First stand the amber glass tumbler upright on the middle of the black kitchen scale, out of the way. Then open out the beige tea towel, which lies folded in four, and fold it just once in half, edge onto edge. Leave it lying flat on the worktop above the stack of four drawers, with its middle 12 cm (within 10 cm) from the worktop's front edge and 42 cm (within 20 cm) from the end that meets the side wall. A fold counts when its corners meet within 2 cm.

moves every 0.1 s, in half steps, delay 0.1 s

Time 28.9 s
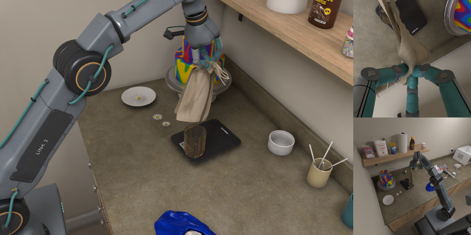C539 R527619466529593521557466574001t500486644i506502644m496503643e450593412

hold
hold
hold
hold
hold
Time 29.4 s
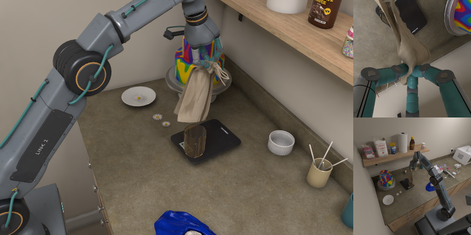C539 R527619466529593521557466574001t500486644i506502644m496503643e450593412

hold
hold
hold
hold
hold
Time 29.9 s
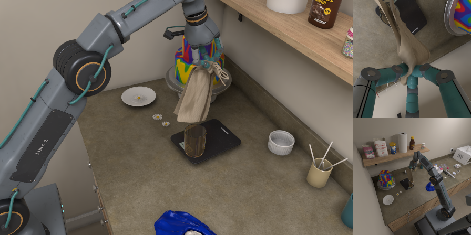C539 R527619466529593521557466574001t500486644i506502644m496503643e450593412

hold
hold
hold
hold
hold
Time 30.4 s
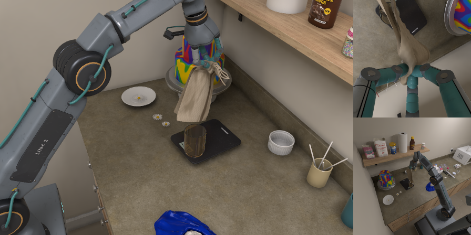C539 R527619466529593521557466574001t500486644i506502644m496503643e450593412

hold
hold
hold
hold
hold
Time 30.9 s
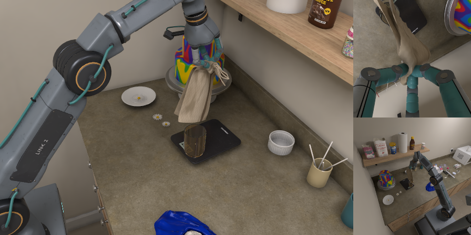C539 R527619466529593521557466574001t500486644i506502644m496503643e450593412

hold
hold
hold
hold
hold
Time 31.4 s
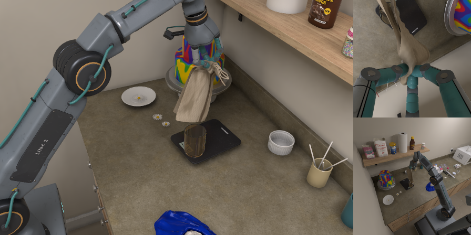C539 R527619466529593521557466574001t500486644i506502644m496503643e450593412

hold
hold
hold
hold
hold
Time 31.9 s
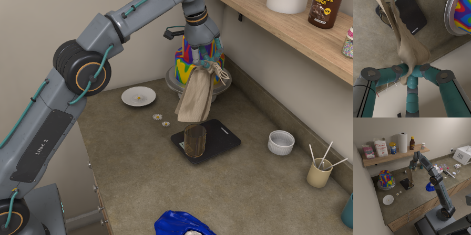C539 R527619466529593521557466574001t500486644i506502644m496503643e450593412

hold
hold
hold
hold
hold
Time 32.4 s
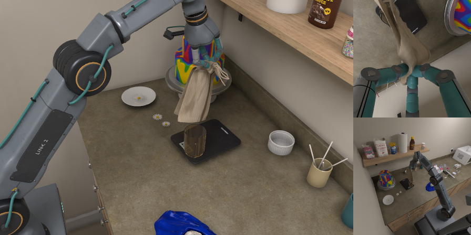C539 R527619466529593521557466574001t500486644i506502644m496503643e450593412

hold
hold
hold
hold
R488498482501516504500
R479498466502530510500
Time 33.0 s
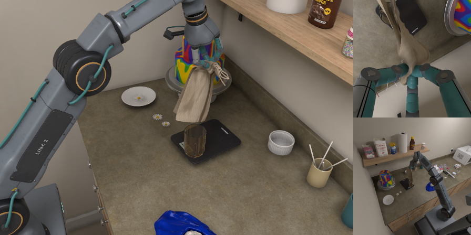C539 R527619466529594520559466573001t500486644i506502644m496503643e450592412

R470498453501542514500
R467498450501546516500
R467500450501546516500
R467500450503546516500
R469500447504546518500
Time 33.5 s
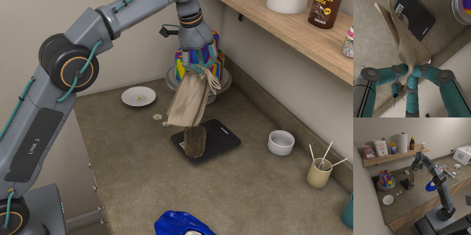C539 R521619457525596514580471553001t500486645i506502644m496503643e445587408

R469502447502548518500
R470504451502548518500
R470504455501548516500
R473508457501546516500
R476512460501546516500
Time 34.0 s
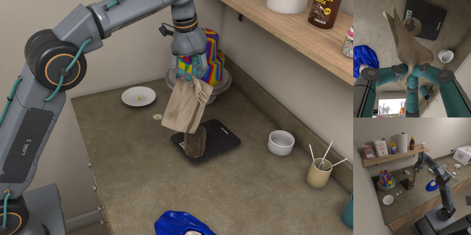C539 R514620447517598508596482519001t500486645i506502644m497503643e440582401

R476516464501546516500
R479518469500548512500
R480520473500548510500
R483524477500550510500
R486530482498548511500
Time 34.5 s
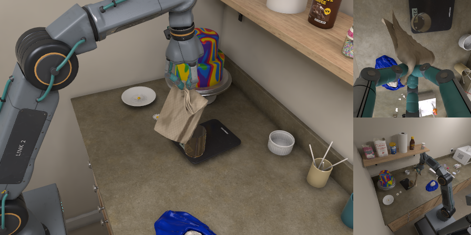C539 R510624440510599505599491486001t500486645i506502644m497503643e438580398

R489532484498548511500
R489534488498548509500
R490534490498550509500
R492534491498550509500
R494536491500548508500
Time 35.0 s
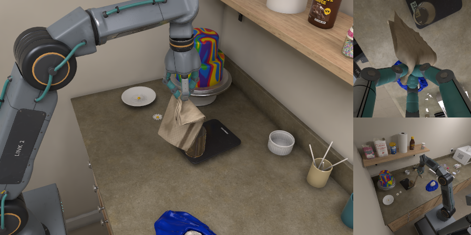C539 R507632438504600501588497452001t500486645i507502644m497503643e438580398

R496546491500544508500
R496558493499538506500
R502576498499532504500
R504588499500524502500
R500592500500516500500
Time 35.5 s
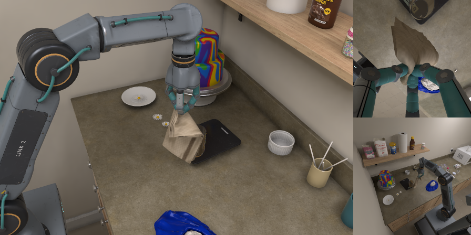C539 R507645437500600500572500431001t500486645i507502644m497503643e439580398

R491590496
R473588487
R455590479
R437592472
R426592466
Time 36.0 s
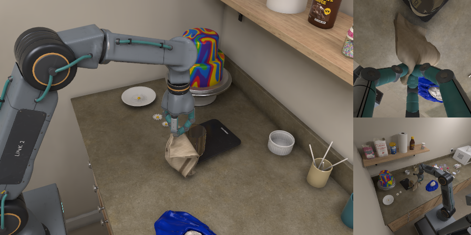C539 R501664435500600499570500428001t500486645i507502644m497503643e436579397

R419590463
R415590462
R415590462
R415590462
R419586463
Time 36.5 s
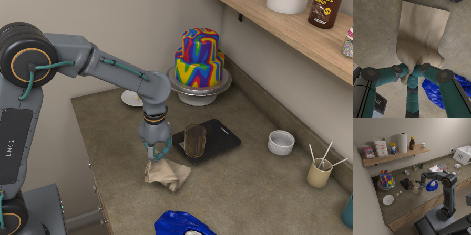C539 R484684428500600500570500428001t500486645i507502644m497503643e430575394

R424580467
R426576468
R428572468
R435564470
R443556473
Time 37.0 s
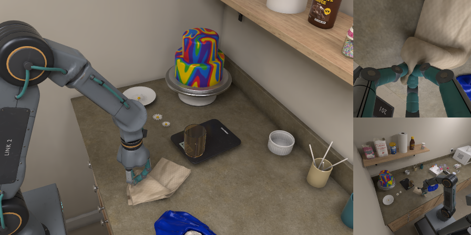C539 R470698422500600500570500428001t500486645i507502644m497503643e428575395

R453544479
R460534482
R473520489
R486510493
hold
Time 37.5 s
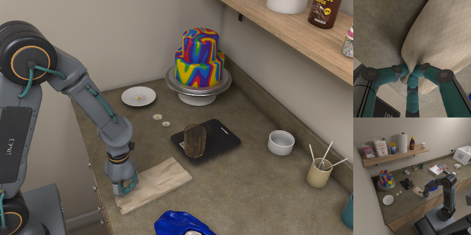C539 R462707418500600500570500428001t500486645i507502644m497503643e429576396

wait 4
R502500500
hold
hold
hold
R491500508500510500500
R483500516500522500500
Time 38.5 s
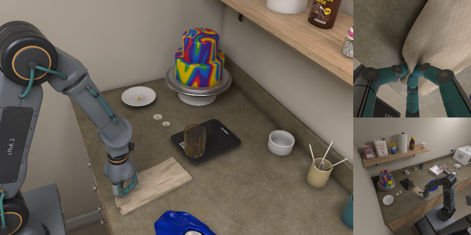C539 R462707418500600500570500428001t500486645i507502644m497503643e429576397

R476498521500530500500
R476498521502530500500
R482498514502522500500
hold
R496498503
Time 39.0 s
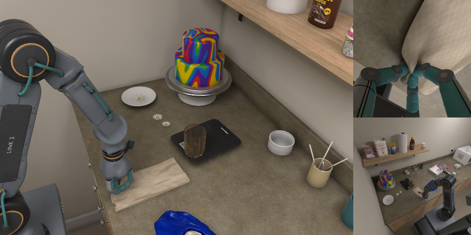C539 R458707422500600500557500418001t500486645i507502644m497503643e427575398

hold
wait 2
Rt500515492i479490485m517489486
Rt500487504i507506503m489505504
Rt500456505i537524507m459523508
Rt500451503i554533503m444532504
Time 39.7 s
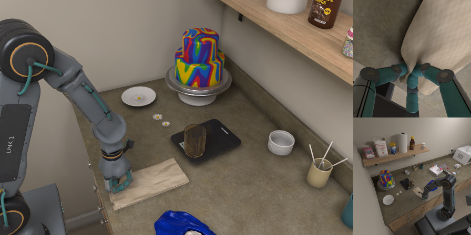C539 R457707422500600500555500417008t500481646i508503645m493504645e427575398

Rt500459499
R500502498t500473496i538521493m458523493
Rt500486498m472515491
Rt500494499i506504498m485508494
Ri499500500m500499500
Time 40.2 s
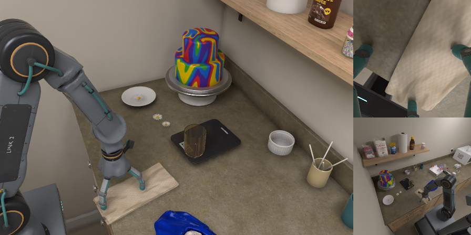C539 R457707422500600500555500417140t500425647i567538645m429541643e427575398

Rm507496503
Rt500501499i498498501m508496503
Ri499499501
Rt500501500
hold
R502480500
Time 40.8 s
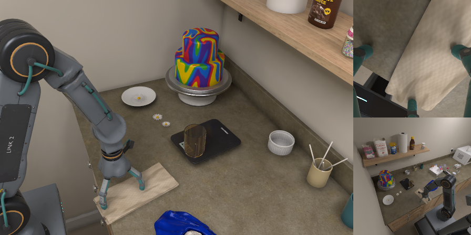C539 R457707422500600500555500417131t500427646i564537647m436537646e427575398

R504446501
R511416506
R521402512500498500500
R540404525500490500500
R561416541500480498500
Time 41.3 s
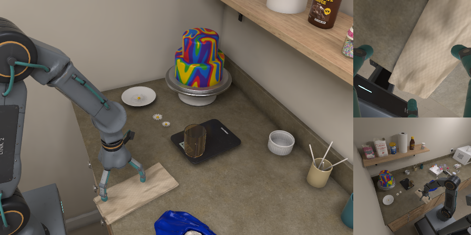C539 R460694424501600500556500417130t500427647i564537647m437537646e418571391

R582428553501472496500
R594440562501466494500
R599446566503466493500
R599450568503464493500
R599456568503466493500
